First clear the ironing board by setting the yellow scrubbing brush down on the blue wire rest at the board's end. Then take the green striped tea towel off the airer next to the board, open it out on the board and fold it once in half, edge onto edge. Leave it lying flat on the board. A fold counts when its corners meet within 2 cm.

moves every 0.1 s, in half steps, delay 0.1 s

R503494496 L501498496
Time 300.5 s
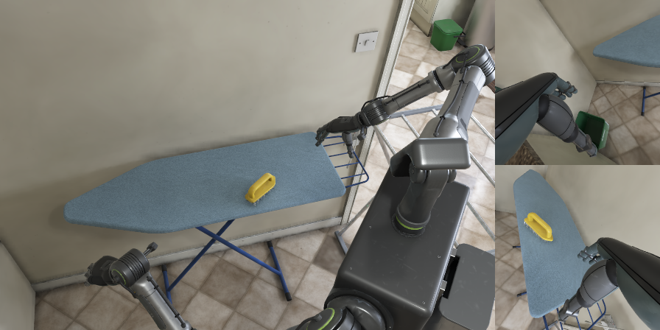C548 R589812558500600500413500549114t518487647i525624648m505625649r485625645l467623622e677702536 L410812413500600500587500451114t518513647i525376648m505376649r485375645l467377622e485802349

R493494495502504502500t500503501i500496501m500496500r500496500l500497501
R475498488503508505500t500507501i500493501m500493500r500493500l500495503
R460500482503512508500t500510501i500491500m500490500r500490500l500493504
R447504478503512508500t500511500i500491500m500490500r500490500 L502498498
R431506474501508506500t500510500i500490500m500489500r500490500l501494503
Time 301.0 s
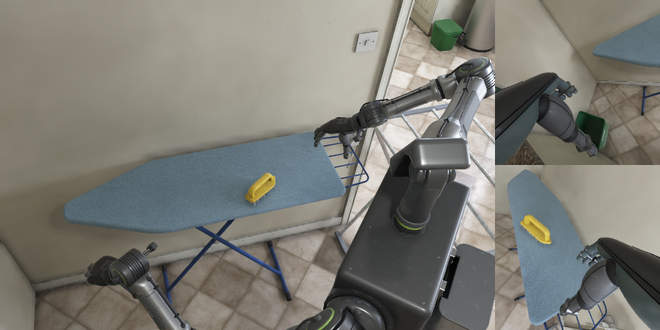C548 R585812557497600501415497553101t518496648i525614649m505616649r485616645l467617626e681712534 L410812412500600500587500451114t518513647i525376648m505376649r485375645l467377622e485802349

R417508472497502504500t500510500i500490500m500489500r500490500l500494502
R406508468t500510500i500489500m500489500r500489500l500493503
R398508467495500503500t500511500i500490500m500490500r500489500l500491502
R392510464498502502500t500510500i500490500m500490500r500489500l500490501
R390510464498504502500t500509500i500490500m500489500r500490500l500490500
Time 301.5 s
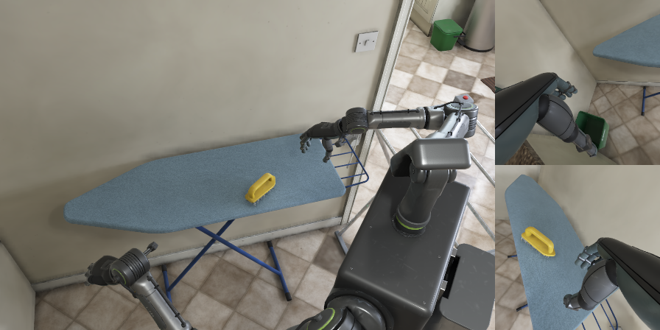C548 R568814552495600499417496555068t518513648i525598649m505598649r485599645l467604630e680750531 L410812413500600500587500451114t518513647i525376648m505376649r485375645l467377622e485802349

R386510463500508500500t500509500i500495500m500495500r500495500l500491500
R384510463500512498500t500502500i500495500m500495500r500495500l500495500
R382512463501514496500t500502500m500497500l500495500
R382516463501514494500m500499500
R382520463501514492500t501512498i500494499m500497499 L501498496
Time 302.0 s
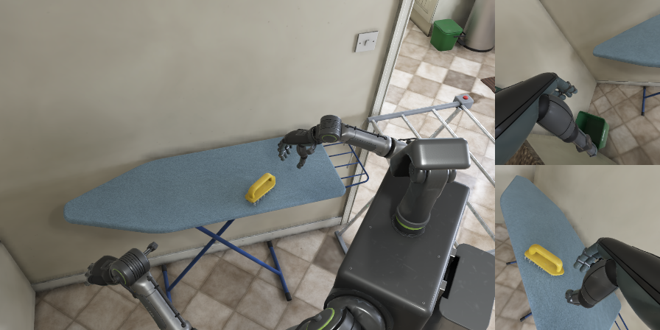C548 R543818545496600499421498562050t518521648i525588649m505589649r485589645l467591630e646793521 L410812413500600500587500451114t518513647i525376648m505376649r485375645l467377622e485802349

R386528463501514494500t500502500i500499500m500499500
R390536464501510494500t500505499i500497499m500497499
R402540468503506496500t499496500i500502500m500501500
R417536472t500498500i500502500
R442528480m500501501
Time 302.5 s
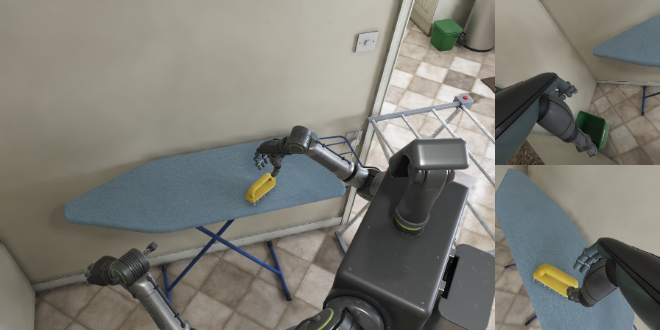C548 R523824539500600499425500566043t518526647i525586649m505587648r485589645l467591630e619809508 L410812412500600500587500451114t518513647i525376648m505376649r485375645l467377622e485802349

R469514488502502500500
hold
hold
hold
hold
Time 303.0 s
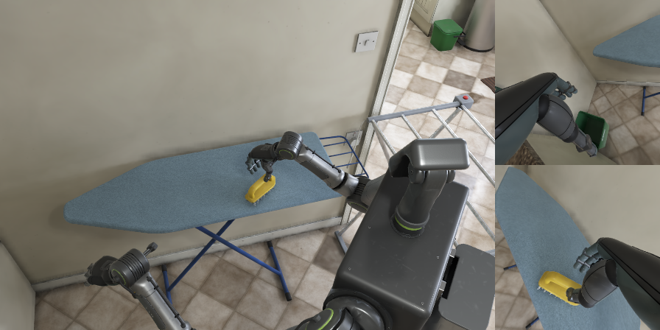C548 R517827537500600500426500567045t518524648i525587649m505588649r485589645l467591630e610813501 L410812412500600500587500451114t518513647i525376648m505376649r485375645l467377622e485802349

hold
hold
hold
R502496498
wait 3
R502506498t500501500i500499500m500498500r500498500l500498500
R502518498500498500500t500504500i500496500m500495500r500495500l500495500
R502532498r500495500
R502542498500496500500t500502500i500499500m500499500
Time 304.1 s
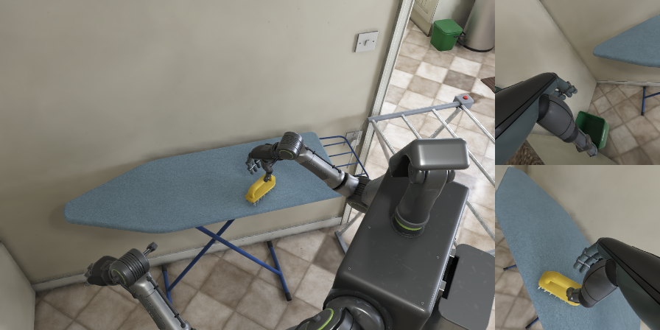C548 R517828537500600500426500567042t518526648i525586649m505585649r485586645l467589630e611813500 L410812412500600500587500451114t518513647i525376648m505376649r485375645l467377622e485802349

R502546500t500510498i500495499m500497499
R502548500t500501500i500499500m500499500
R502542500500498500500t500505500i500497500m500498500
R502534498t500496501i500501500m500501500
R502522498502498500500i500501501m500501500
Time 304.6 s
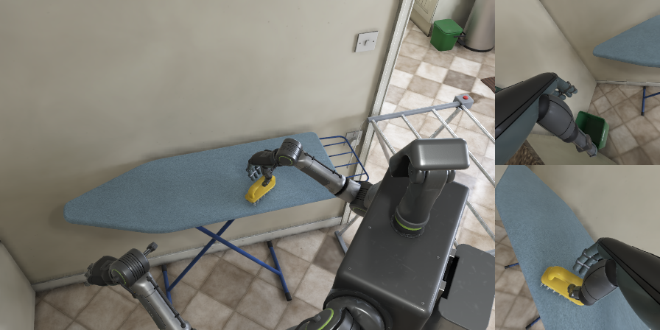C548 R517837537500600500424500566032t518532647i525582649m505582649r485583645l467586630e613816496 L410812412500600500587500451114t518513647i525376648m505376649r485375645l467377622e485802349

hold
hold
hold
hold
Rt500503500i500494499m500497500r500496500l500496500
Rt500504500i500493499m500495500r500495500l500495500
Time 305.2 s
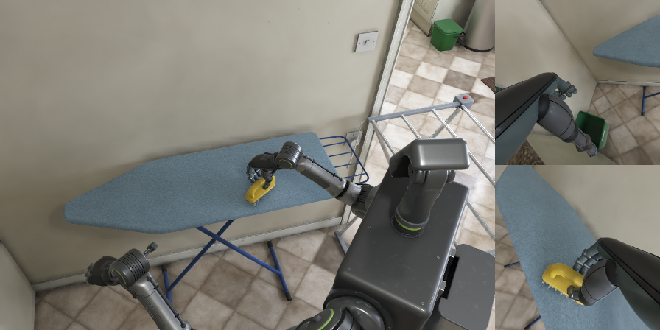C548 R517840537500600500424500565036t518529648i525583650m505583649r485583645l467586630e614817495 L410812412500600500587500451114t518513647i525376648m505376649r485375645l467377622e485802349

Ri500494499m500495500r500495500l500495500
Rt500503500i500496500m500495500r500495500l500495500
Rt500503500i500501500m500495500r500495500l501495500
Rt500503500m500495500r500495500l501495500
Rt500504499i500498499m500499499r500495500l500495500
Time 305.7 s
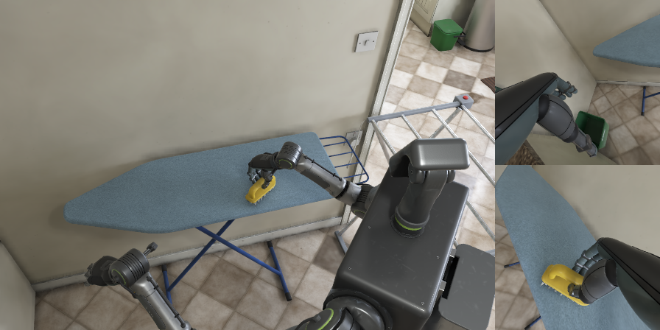C548 R517840537500600500424500565025t518533648i525577649m505575649r485575645l467577630e614817495 L410812412500600500587500451114t518513647i525376648m505376649r485375645l467377622e485802349

Rt501516496i500491498m500497498r500498499
Rt502527491i499485496m500494497r500496498
Rt502529490i499485496m500493497r500496498
Ri499484495m500491497
Ri500483495l500499500
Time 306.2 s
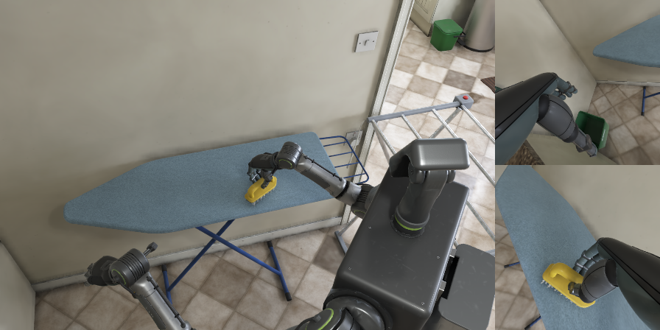C548 R517840537500600500424500565020t519537647i524575649m505575649r485573645l467573630e614817495 L410812412500600500587500451114t518513647i525376648m505376649r485375645l467377622e485802349

hold
Rm501492497
hold
hold
R508478501500498500500
R517456507500496500500t501528489r501497499
